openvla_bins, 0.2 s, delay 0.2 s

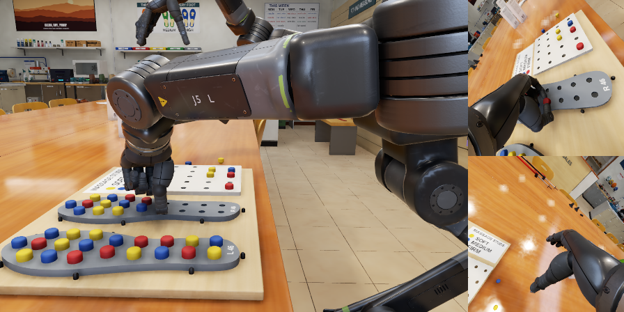R -179 -293 857, 0 97 22, -100 -2 6, 96, tips 15 -12 123, 21 106 124, 4 106 125, -13 107 122, -28 104 102. L -120 90 550, -1 98 22, 29 21 -93, 4, tips 18 -33 106, 19 -60 108, 7 -45 63, -10 -43 56, -22 -42 51. Camera 230, 1 -97 -22

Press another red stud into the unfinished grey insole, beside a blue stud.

128 128 128 128 128 128 255 128 128 128 128 128 128 128 128 128 128 128 128 128 128 128 127 126 128 128 128 128 12 128 131 129 128 123 130 128 128 128 128 128 128 128 128 128
